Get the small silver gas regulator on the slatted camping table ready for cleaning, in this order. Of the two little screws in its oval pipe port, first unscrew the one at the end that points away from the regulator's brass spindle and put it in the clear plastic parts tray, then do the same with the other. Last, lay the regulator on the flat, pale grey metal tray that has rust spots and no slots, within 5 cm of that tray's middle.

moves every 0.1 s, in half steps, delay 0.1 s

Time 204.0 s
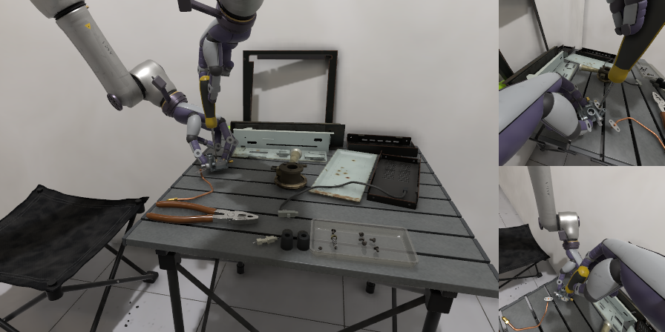C523 R479534412486599505468490594014t515536636i524569639m505563637r489528571 L478574425519579442405500469031t517471636i524427637m505421637r489472570

R497506497501466499500 Li501505499m499517494
R500506497500468500500 Li501505499m499517494
R499506499499474499500 Li501504499m499517494
R499506499499486499500 Li501504499m499517494
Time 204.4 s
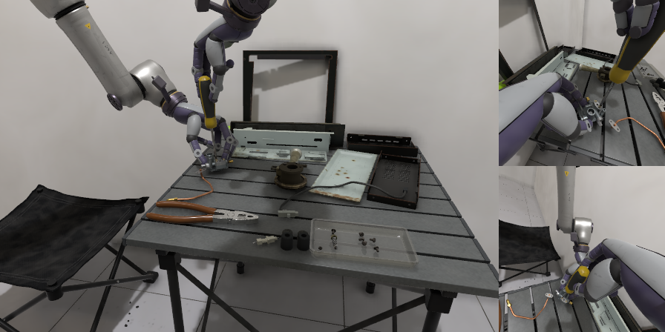C523 R479534412487599502445491583014t515536636i524569639m505563637r489528571 L478574425519579442405500469031t517471636i524427637m505421637r489472570

R500506500499494501500t501521493 Lt495480494i501504499m499517494
Li501504499m499517494
Li501504499m499517494
R500504500 Li501505499m499517494
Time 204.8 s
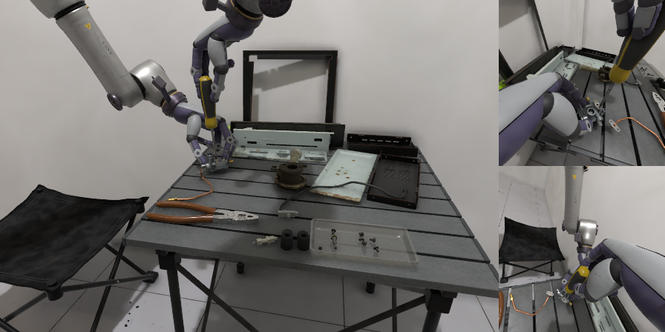C523 R479534412488599500439492579014t514536636i524569639m506564637r489528571 L478574425519579442405500469031t517471636i524427637m505421637r489472570

R500496500 Li501505499m499517494
R500488497501504501500 Li501505499m499517494
R500486497503518503500 Li501504499m499517494
R501486501501534504500 Li501504499m499517494
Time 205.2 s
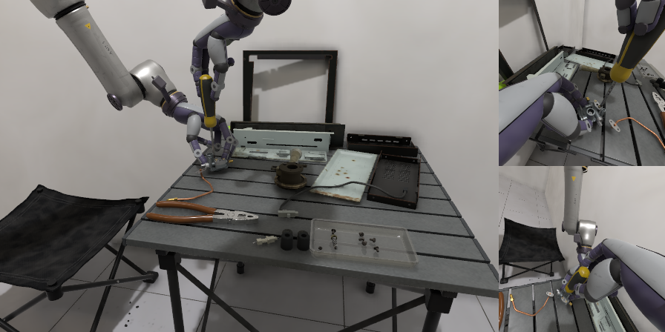C523 R479533412487599501440492580014t513536636i524569639m506564638r489528571 L478574425519579441405500469031t517471636i524427637m506421637r489472570

R504488502500538506500 Li501504499m499517494
R500494497500538503500 Li501504499m499517494
R502500496500536503500 Li501505499m499517493
R500502494500534503500t504520493 Lt496479494i501505499m499517493
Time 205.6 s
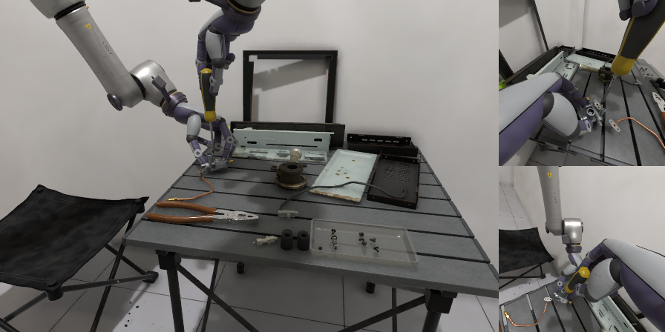C523 R479530412484599506464489593014t513536636i524569638m506564638r489528571 L478574425519579441405500469031t517471636i524427637m505421637r489472570

R503500497500532503500 Li501505499m499517493
R500498500500534503500 Li501505499m499517494
R500498500500540503500 Li501505499m499517494
R501498501498544504500 Li501505499m499517494
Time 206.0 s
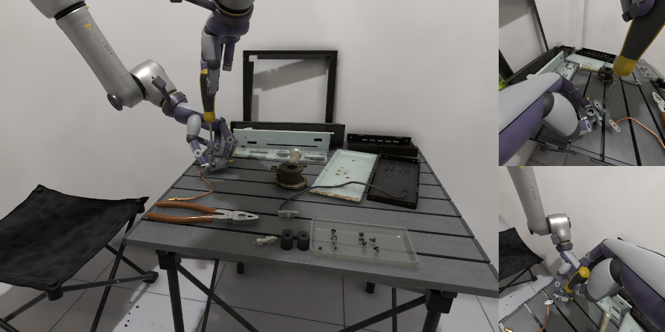C523 R479531411483598510489488599014t513536636i524569638m505564638r489528571 L478574425519579441405500469031t517471636i524427637m506421637r489472570

R501500501498544504500 Li501505499m499517494
R499500499501550504500 Li501505499m499517494
R497500500501556504500 Li501505499m499517494
R500500500500560506500 Li501505499m499517494
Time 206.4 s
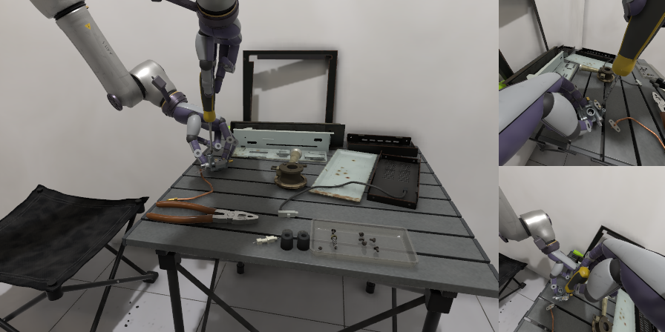C523 R479531411484597516524488596014t513536636i524569638m506564638r489528571 L478574425519579441405500469031t517471636i524427637m506421637r489472570

R503500500500566508500 Li501504499m499517493
R499500499501572507500 Lt497480494i501504499m499517494
R497500500501578507500 Li501504499m499517494
R497498500500584508500 Li501505499m499517494
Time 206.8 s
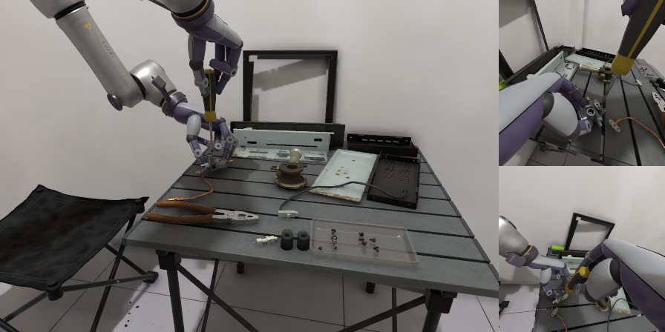C523 R480531411488596524568490573014t513536636i524569638m505564638r489528571 L478574425519579441405500469031t517471636i524427637m505421637r489472570

R497500497501590510500 Lt497479494i501505499m499517493
R496500498501598510500 Li501505499m499517493
R497502497502602511500 Li501505499m499517493
R496500498502602511500 Li501505499m499517494
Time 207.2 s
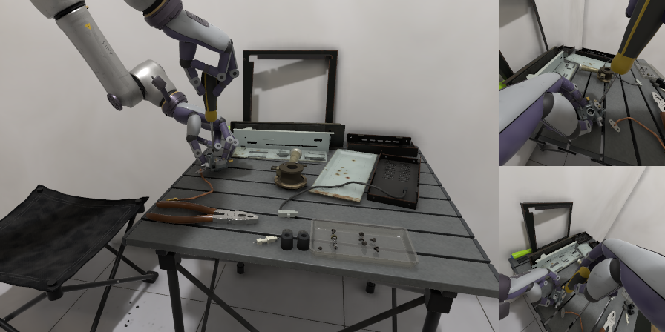C523 R479531410500596529599496514014t513536636i524569638m506564638r489528571 L478574425519579441405500469031t517471636i524427637m506421637r489472570

R499500501501602513500 Li501505499m499517494
R496500504501602513500 Li501505499m499517494
R496500501502600511500 Li501505499m499517494
R496500501502574509500 Li501505499m499517494
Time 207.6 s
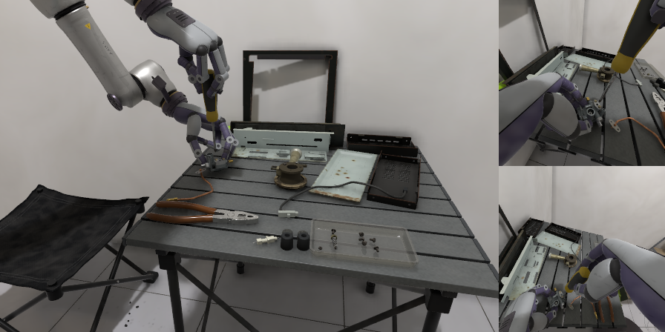C523 R479531409513596525580505441014t513536636i524569639m506564638r489528571 L478574425519579442405500469031t517471636i524427637m506421637r489472570

R499502501501544504500t505520493m500495498 Li501505499m499517494
R500506500501522501500 Lt497480494i501505499m499517494
R503508500501508501500 Li501504499m499517494
R504508502 Li501504499m499517494
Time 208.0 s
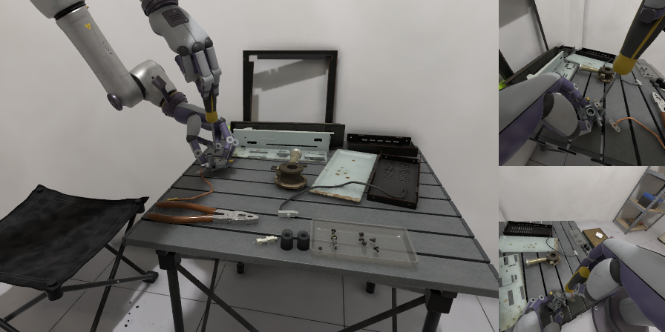C523 R478531409518596520551508415014t514535636i524569639m505564638r489528571 L478574425519579442405500469031t517471636i524427637m506421637r489472570

R503510500 Li501504499m499517494
Li501504499
Li501505499m499517493
Lt497479494i501505499m499517493
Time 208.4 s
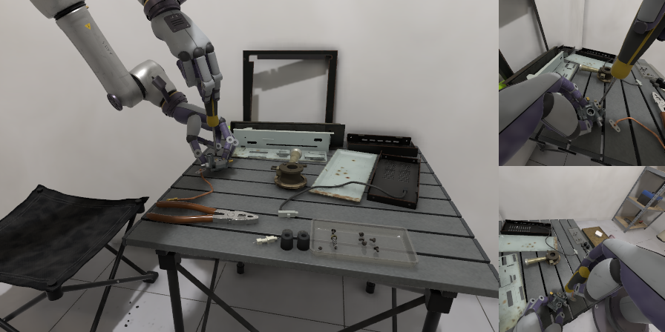C523 R478533409517596520551509414014t514535636i524569639m506564638r489528571 L478574425519579441405500469031t517471636i524427637m505421637r489472570

Li501505499m499517493
Li501505499m499517494
R503498506496500501500 Li501505499m499517494
R508494512491500505500 Li501505499m499517494
R504496507493500504500 Li501505499m499517494
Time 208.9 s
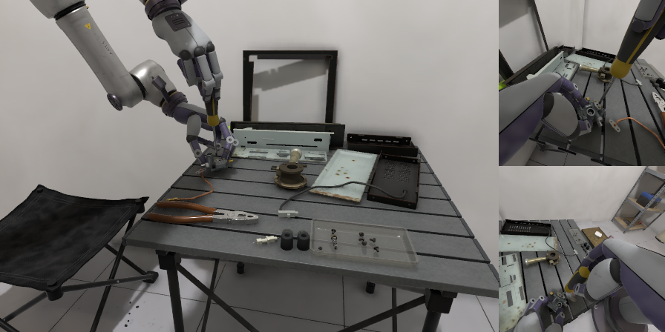C523 R479533410517597518551507414014t514535636i524569639m506564638r489528571 L478574425519579441405500469031t517471636i524427637m506421637r489472570

R499498501 Li501505499m499517494
R499502501 Li501505499m499517494
R501506501 Li501505499m499517493
R500506500 Li501505499m499517493
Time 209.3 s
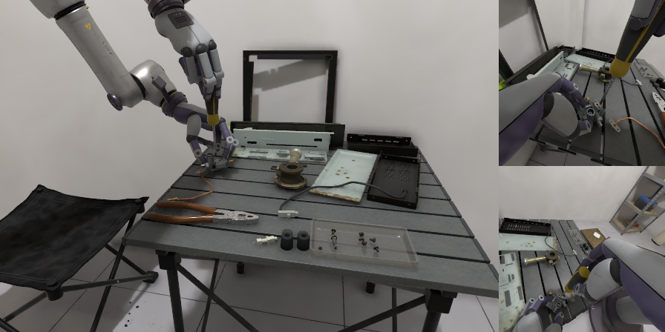C523 R479533411515598516550506414014t514535636i524569639m506564638r489528571 L478574425519579441405500469031t517471636i524427637m505421637r489472570

Li501505499m499517494
Li501505499m499517494
Li501505499m499517494
Lt497480494i501504499m499517494
R500502500 Li501504499m499517494
R500504500 Li501504499m499517494
R501508499 Li501504499m499517494
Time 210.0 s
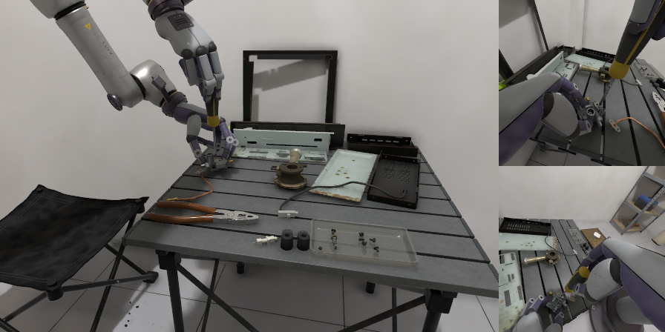C523 R479533411515597516550506414014t514535636i524569639m506564638r489528571 L478574425519579441405500469031t517471636i524427637m505421637r489472570

R501510499 Lt497479494i501505499m499517493
Li501505499m499517493
Li501505499m499517494
Rt503522493i499480493 Li501505499m499517494
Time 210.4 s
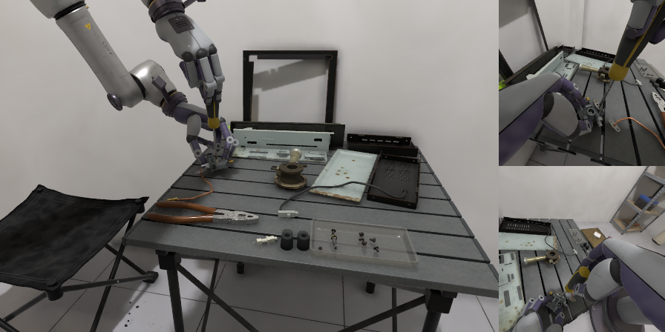C523 R479534410516597516550506414014t514535636i524569638m506563638r489528571 L478574425519579441405500469031t517471636i524427637m506422637r489472570

Li501505499m499517494
R499506499500498500500 Li501505499m499517494
R499506501499482499500 Li501505499m499517494
R500506500499462496500 Lt497480494i501505499m499517494
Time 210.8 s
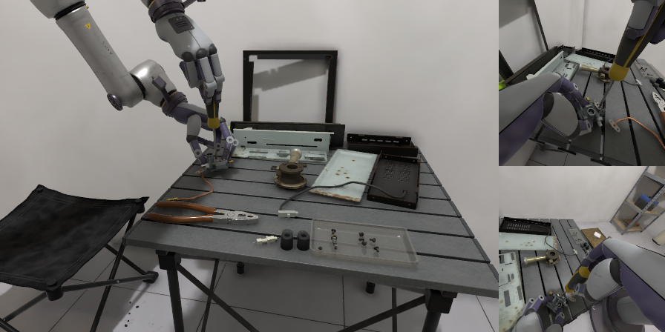C523 R479534410516597516551506414014t514535636i524569638m505563638r489528571 L478574425519579442405500469031t517471636i524427637m506421637r489472570

R501506499499436493500t504521493i499482493 Li501504499m499517494
R503506500498416491500 Li501504499m499517494
R501504501496406490500 Li501504499m499516494
R500504497498400489500 Lt496481495i501504499m499516494
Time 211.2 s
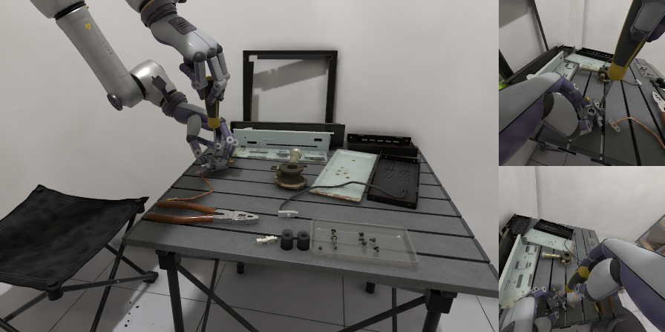C523 R480534411512597522583502444014t515535636i524569638m506563637r489528571 L478574425519579442405500469031t518471636i524427637m505422637r489472570

R499504499498398489500 Li501505499m499516494
R499504501496398487500t502522493i499480493 Lt496480495i501505499m499517494
R499504501496398487500 Li501505499m499517494
R500504500498398489500 Li501505499m499516494
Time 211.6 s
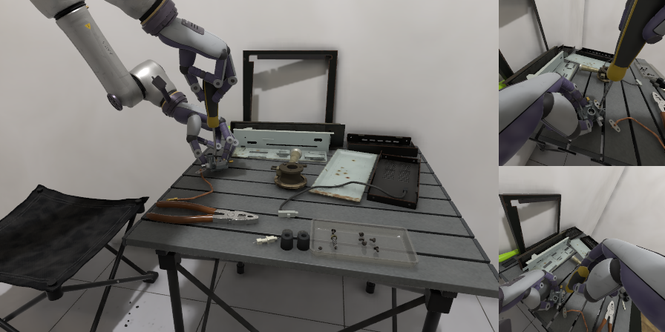C523 R480534411502597526598493516014t515535636i524569638m505563637r489528571 L478574425519579442405500469031t518471636i524427637m506422637r489472570

R500504503496404490500 Lt496481494i501504499m499516494
R499504501496410490500 Lt496482495i501504499m499515495
R499506499499416490500t501520493i499481493m500498499 Li501503499m499515495
R499506499500422492500 Lt495483495i501503499m499515495
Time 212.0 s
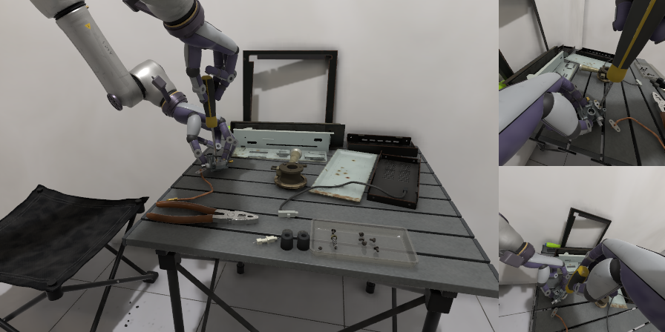C523 R479534412493598521562488578014t515535636i524569639m506563637r489528571 L478574425519579442405500469031t518471636i524427637m506421637r489472570

R499504501499426493500 Li501504499m499515495
R499504501499432493500 Lt495482494i501504499m499516494
R500506497500440494500t502521493i499480493m500496499 Lt496480494i501505499m499516494
R499506496502446496500 Lt496479494i501505499m499517494
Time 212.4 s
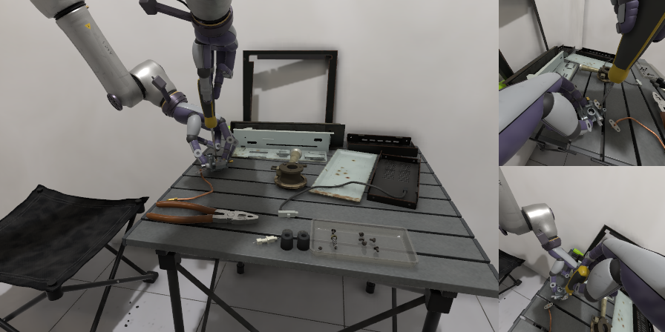C523 R479534412489598514511487599014t515536636i524569639m506563637r489528571 L478574425519579442405500469031t518471636i524427637m506421637r489472570

R500506500500452497500 Lt496478494i501506499m499518494
R500506500500454497500 Li501506499m499518494
R500506500500458497500t501520493m500497498 Li501506499m499517494
R499504501500460497500 Lt496479494i501505499m499517494
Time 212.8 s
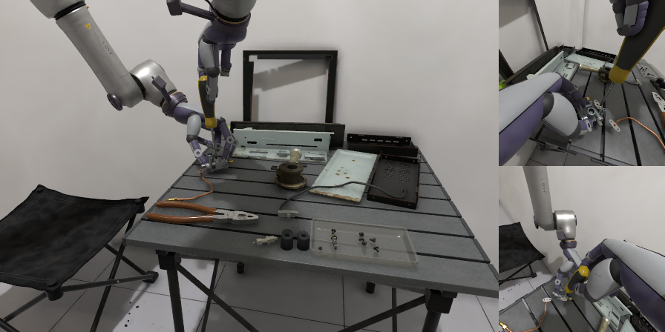C523 R479534412488599509473488596014t515536636i524569639m505563638r489528571 L478574425519579442405500469030t518471636i524427637m505422637r489472570

R497504500500462497500t501519494i499481493 Lt495480494i501504499m499516494
R500506497501466499500 Lt495482495i501504499m499516494
R499506496501470499500t501520493 Lt495483495i501504499m499515494
R500506497500478500500 Li501503499
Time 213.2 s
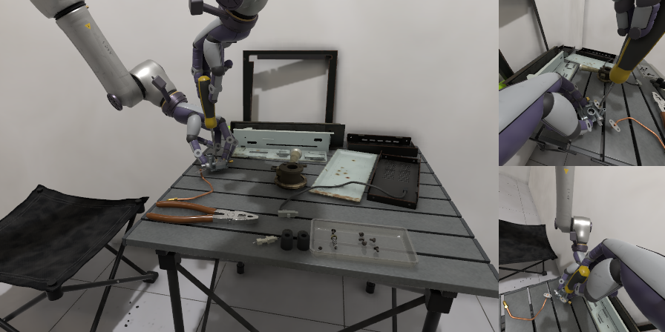C523 R478534412490599506448490585014t514536636i524569639m506563637r489528571 L478574425519579442405500469031t518471636i524427637m505421637r489472570

R501506499t501521492i499480492m500496498 Li501503499m499515495
Li501503499m499515495
Rt502522492i499479492m500495498 Lt495481494i501504499m499516494
Rt503526491i498478492m500494498 Lt496479494i501505499m499516494
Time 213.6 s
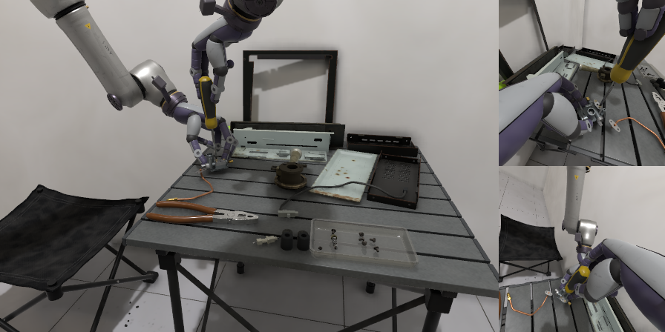C523 R479534411490599505440490579014t514536636i524569638m506563637r489528571 L478574425519579442405500469031t518471636i524427637m505422637r489472570

R497506500500496500500t503528490i498477491m500493497 Li501505499m499517494
R496508501499488499500 Li501505499m499517494
R497510500499488499500t503526490 Lt495479494i501505499m499517494
Rt502525491i498478491m500494497 Li501505499m499517494
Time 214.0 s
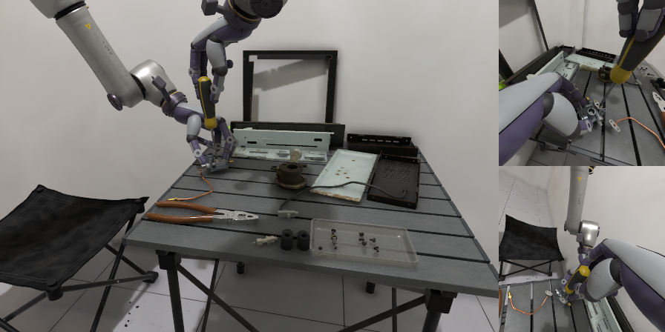C523 R478534411490599504436491576013t514536636i524569638m506563637r489528571 L478574425519579442405500469031t518471636i524427637m505422637r489472570

Rt502523492m500495498 Li501505499m499517494
Ri498479492 Li501505499m499516494
Rt502522492m500496498 Lt495480494i501505499m499516494
Li501505499m499516494
Li501504499m499516494
R499504499 Li501504499m499516494
R499494499t502524492i498478492m500495499 Li501504499m499516494
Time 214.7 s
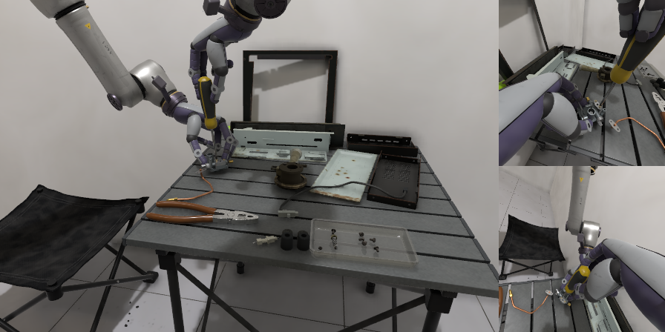C523 R478534411490599504435491576014t514536636i524569638m505563637r489528571 L478574425519579442405500469031t518471636i524427637m506422637r489472570

R500488500500508503500 Li501504499m499516494
R499486501501524504500 Li501504499m499516494
R500488503501536504500 Li501504499m499516494
R499492499500538503500t504520494i499483494m500496498 Li501504499m499516494
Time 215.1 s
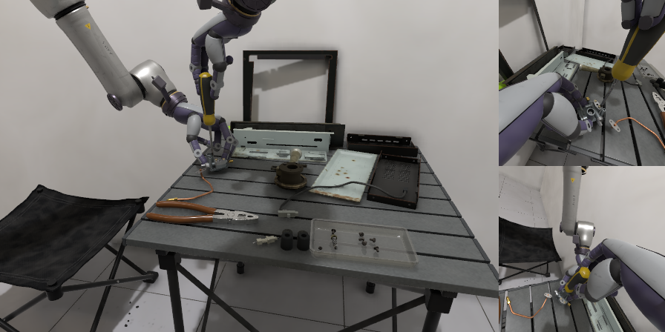C523 R478532411488599505445489583014t512536636i524568638m506564638r489528571 L478574425519579442405500469031t517471636i524427637m505421637r489472570

R502496496500538503500t504518494i499484494 Li501505499m499517494
R502500496500536503500t504516495i499485495m500497498 Lt495479494i501505499m499517494
R500500497500534503500t504516495i499486495 Li501505499m499517494
R499498501499532501500i499485495 Li501505499m499517494
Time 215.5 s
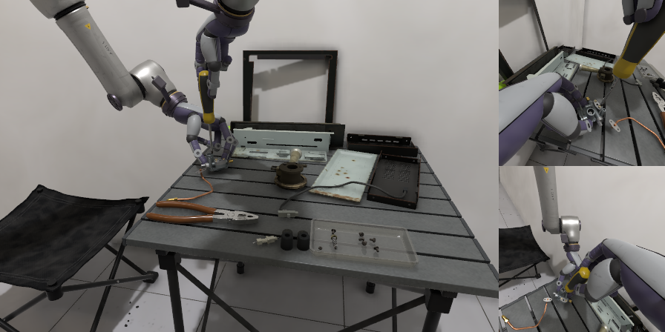C523 R478532411487599509471487595015t513535636i524568638m506564638r489528571 L478574425519579441405500469031t517471636i524427637m506422637r489472570

R500500500500538503500t504517494i499484494 Li501504499m499517494
R499500501500544503500t504519494i499483494m500496498 Lt496480494i501504499m499517494
R499498501500546503500t504520494 Li501504499m499517494
R499498501500548503500t504523493i499482493m500495498 Li501504499m499517494
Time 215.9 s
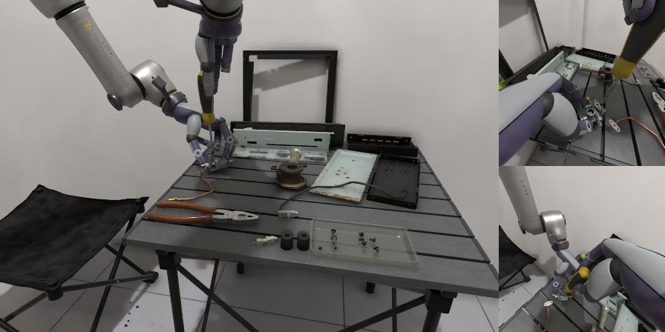C523 R478532411487598513501487599015t513535636i524568638m505564637r489528571 L478574425519579441405500469031t517471636i524427637m506422637r489472570

R501498501501554504500t504523492 Li501504499m499517494
R500500503500558506500 Lt496479494i501504499m499517494
R500500503500564506500t505522493 Li501505499
R501498501501572507500 Li501505499m499517493
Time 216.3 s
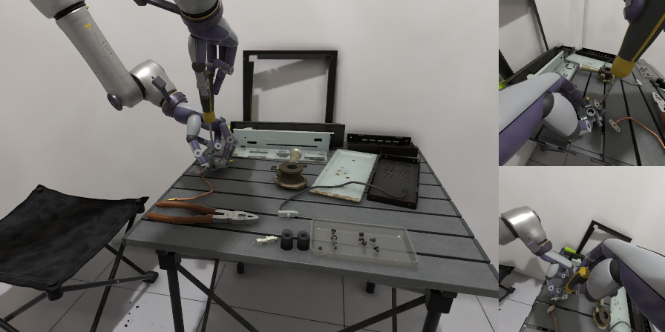C523 R479532411489598519542487590014t513535636i524568638m505564637r489528571 L478574425519579441405500469031t517471636i524427637m506421637r489472570

R500498500501578507500 Li501505499m499517493
R497500500501582507500t504520493m500496498 Li501505499m499517493
R499500501500590508500 Li501505499m499517494
R500500500501596510500 Li501505499m499517494
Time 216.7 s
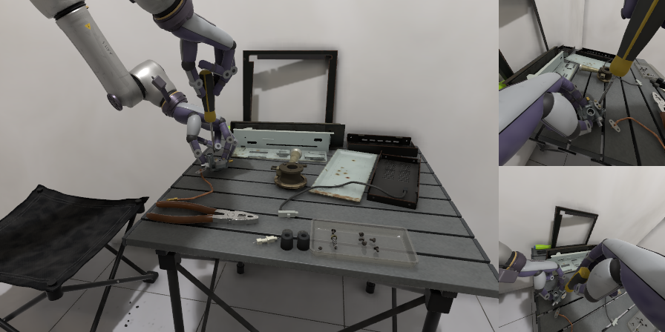C523 R479531411497597525586490550014t513535636i524568638m506563637r489528571 L478574425519579441405500469031t517471636i524427637m505422637r489472570

R497500500501600510500 Li501505499m499517494
R497500500501602510500t505522493 Li501504499m499517494
R499500499502602511500 Li501504499m499517493
R500500500502602511500 Li501504499m499517493
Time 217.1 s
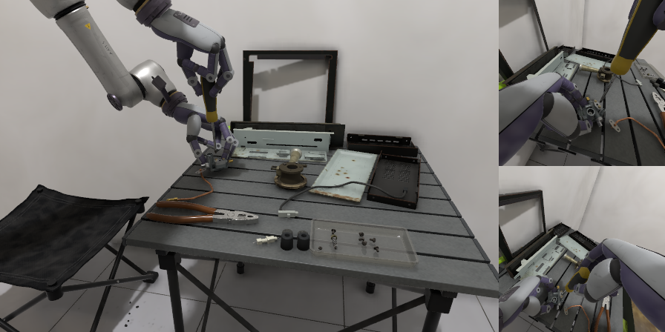C523 R479531410508597524597498477014t513535636i524568638m506563637r489528571 L478574425519579442405500469031t517471636i524427637m506422637r489472570

R500500500502602511500 Li501504499
R499500501501584510500 Li501505499m499517494
R500502500501554507500 Li501505500m499517494
R503504500501528504500 Li501505499m499517493
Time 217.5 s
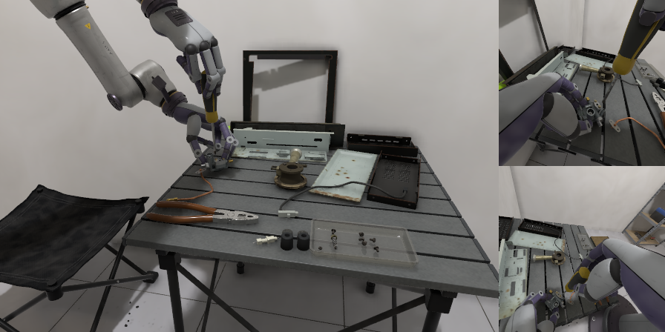C523 R478531410514597518562505422014t513535636i524568638m505563637r489528571 L478574425519579442405500469031t517471636i524427637m505422637r489472570

R503506500 Li501505499m499517493
R501510501 Lt496480494i501504499m499517494
R501510501 Lt496481495i501504499m499516494
R501508501 Li501504499m499516494
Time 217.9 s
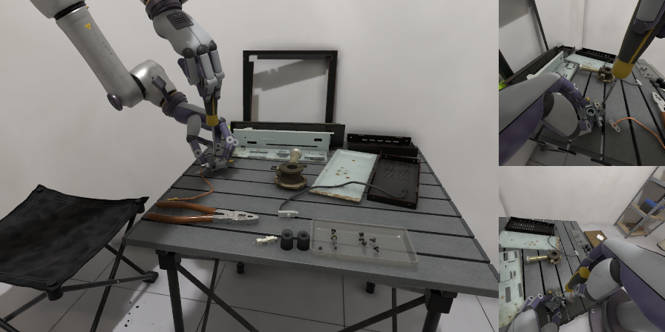C523 R479533410514598517556506417014t513535636i524568638m505563637r489528571 L478574425519579441405500469030t517471636i524427637m506422637r489472570

Li501503499m499516494
Li501503499m499516494
Lt496481495i501503499m499515494
Lt496480494i501504499m499516494
R500498500500506500500 Li501504499m499516494
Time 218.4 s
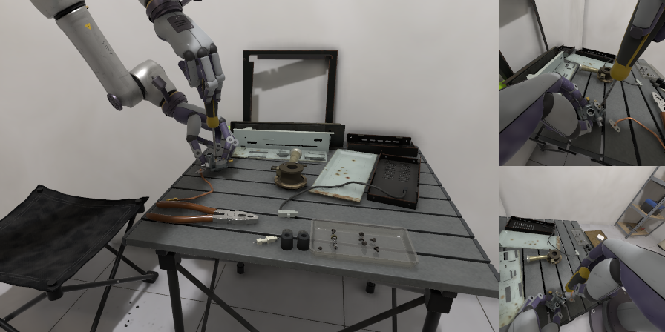C523 R479534410515597517556506417014t513535636i524568638m505563637r489528571 L478574425519579441405500469031t517471636i524427637m506422637r489472570

R499494501500512500500 Lt497479494i501505500m499517494
R500494500500512500500 Lt497478493i501505499m499517493
R500498500 Li501505499m499517493
Lt496479494i501504499m499517494
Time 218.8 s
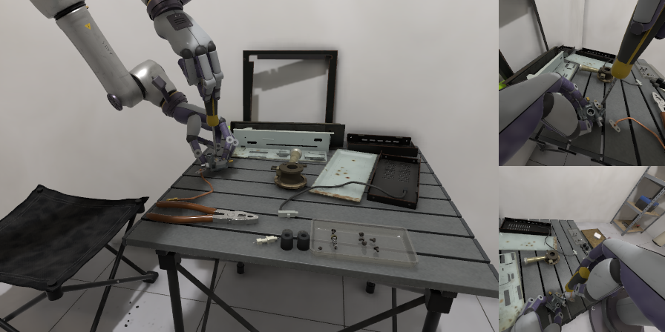C523 R479533410516597516551506414014t513535636i524568638m505563637r489528571 L478574425519579441405500469030t517471636i524427637m506422637r489472570

Lt496480494i501504499m499516494
Li501504499m499516494
Lt496481495i501504499m499516494
Li501504499m499516494
R499500501 Li501504499m499516494
R498500504 Li501504499m499516494
R498502504 Li501503499m499516494
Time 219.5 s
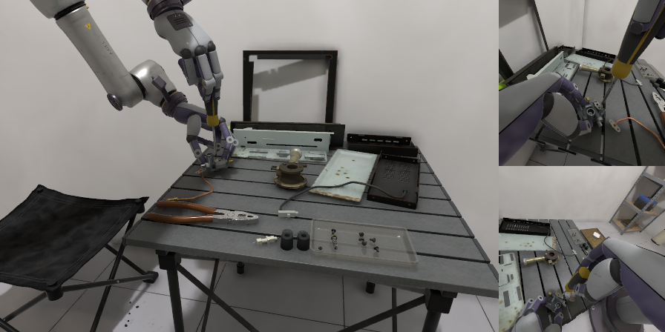C523 R478533410516597516550506414014t513535636i524568638m506563637r489528571 L478574425519579441405500469031t517471636i524427637m506422637r489472570

R500502503 Li501503499m499516494
Li501504499m499516494
Lt497479494i501504500m499517494
Lt497478494i501505500m499517494
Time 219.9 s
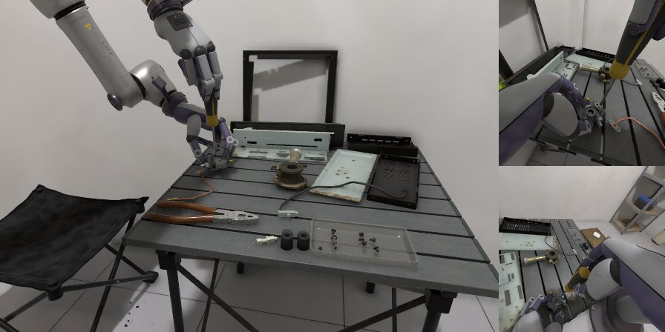C523 R478533411516597516550506414014t513535636i524568638m506563637r489528571 L478574425519579441405500469031t517471636i524427636m505422637r489472570

Li501505499m499517493
R499502501 Lt497479494i501504499m499517494
R500506503 Lt496481495i501504499m499516494
R501510501 Lt496483495i501503499m499515494
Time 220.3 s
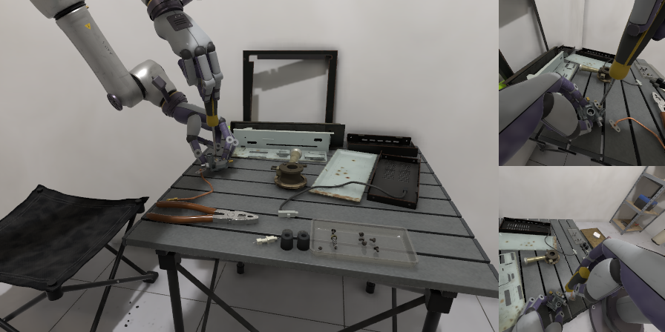C523 R478534411516597516550506414014t513535636i524568638m506563637r489528571 L478574425519579441405500469030t517471636i524427637m506422637r489472570

Li501503499
R500506500t505523492i499481493m500497499 Lt496484496i501502500m499514495
Lt496483496i501503500m499515495
Lt496480494i501504499m499516494
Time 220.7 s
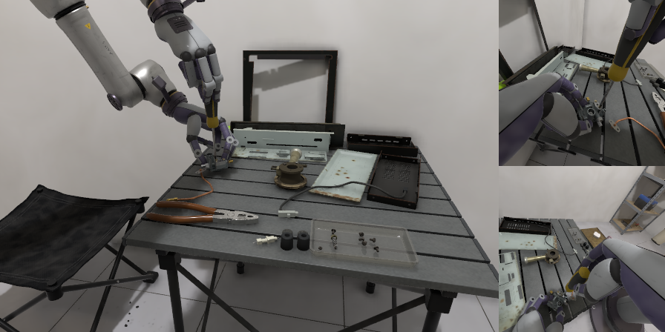C523 R478534411516597516550506414014t513535636i524568638m506563637r489528571 L478574425519579441405500469031t517471636i524427637m505421637r489472570

Lt496481495i501504499
R500502500 Lt496482495i501503499m499515495
R500498500 Li501503499m499515495
R500496500 Li501503499m499515495
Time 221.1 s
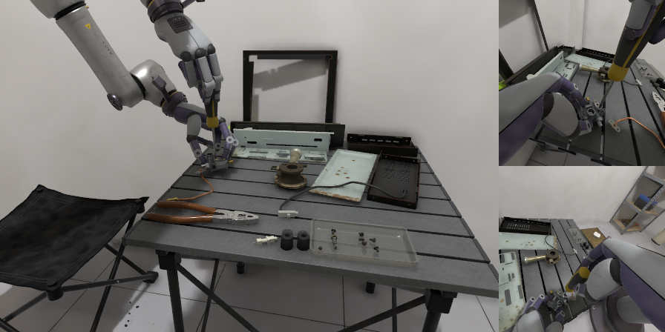C523 R478534411516597516550506414014t513535636i524568638m506563637r489528571 L478574425519579442405500469031t517471636i524427637m506421637r489472570

R500498500 Li501503499
R501502499 Li501503500m499516495
R501508499 Lt496481494i501504499m499516494
R500508500 Lt496480494i501504499m499516494
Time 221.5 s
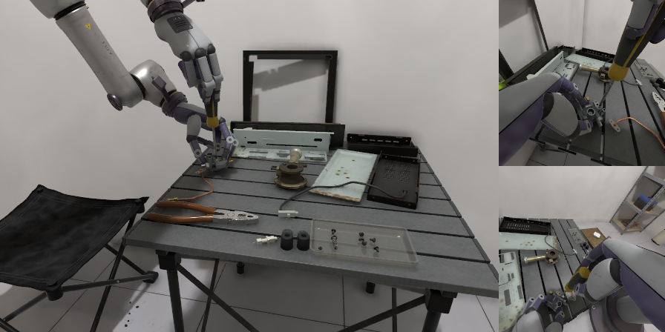C523 R478534411516597516550506414014t513535636i524568638m506563637r489528571 L478574425519579441405500469031t517471636i524427637m505421637r489472570

Li501504499m499516494
Lt496481495i501504499m499516494
Lt496480494i501504499m499517494
Li501505499m499517494
R500506503499488499500 Li501505499m499517494
R503506500499468499500 Li501505499m499517494
